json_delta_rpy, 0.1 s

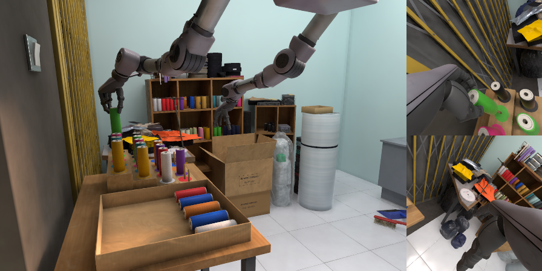R 624 -129 183, 0 0 -100, 100 0 0, 96, tips 15 -12 123, 26 105 124, 5 106 125, -16 106 122, -40 102 103. L 657 403 305, -1 0 -100, -86 -51 1, 31, tips 15 -22 124, 22 -69 125, 5 -69 125, -12 -42 56, -28 -39 52. Base. Camera -468 692 420, 82 -53 -20, -55 -84 -2

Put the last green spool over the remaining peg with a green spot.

{"left": {"position": {"x": 0.2, "y": -0.1, "z": -4.7}, "grip": 0.18}}
